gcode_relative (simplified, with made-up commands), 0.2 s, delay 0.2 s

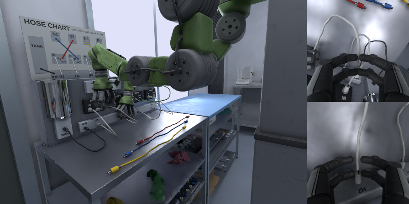R 638 -19 891, -4 33 -94, 1 94 33, 13, tips 18 -16 131, 18 13 130, -18 15 130, -18 -16 131. L 543 164 1012, 0 0 -100, -34 94 0, 1, tips 19 9 131, 18 -8 131, -18 -6 129, -18 6 128. Base. Camera -105 571 1163, 63 -75 -18, -77 -64 -5

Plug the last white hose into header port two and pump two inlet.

T1 G91 G1 X-17.9 Y-11.5 Z21.1 A-1.1 B-0.2 C-1.1 S23.5
T1 M100 (index) 0.0 -1.2 -0.2
T1 M100 (middle) 0.0 -2.6 0.0
T1 M100 (ring) 0.0 1.8 0.3
T2 G91 G1 X-0.8 Y-2.7 Z0.3 A-0.1 B0.1 C-0.5 S0.5
